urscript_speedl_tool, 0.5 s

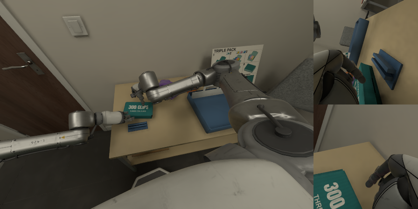R -115 500 444, -2 100 -2, -60 1 80, 52, tips 11 5 134, 17 98 136, 7 47 81, -11 43 71. L -185 546 336, 23 77 59, -97 23 8, 50, tips 11 -5 134, 16 -96 135, 7 -47 80, -11 -44 71. Base. Camera 589, 0 78 63, 100 0 0

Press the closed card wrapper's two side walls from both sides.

speedl(in_tool([-0.066, -0.066, -0.017, -0.52, 0.21, -0.42]), a=5) # right
rq_move(113) # right
set_thumb([0.000, 0.000, 0.000]) # right
set_index([0.000, 0.000, 0.000]) # right
set_middle([0.000, 0.000, 0.000]) # right
set_ring([0.000, 0.000, 0.000]) # right
speedl(in_tool([-0.041, 0.030, -0.025, 0.38, 0.30, 0.18]), a=5) # left
rq_move(131) # left
set_thumb([0.000, 0.000, 0.000]) # left
set_index([0.000, 0.000, 0.000]) # left
set_middle([0.000, 0.000, 0.000]) # left
set_ring([0.000, 0.000, 0.000]) # left
set_base([0.000, 0.000, 0.000])
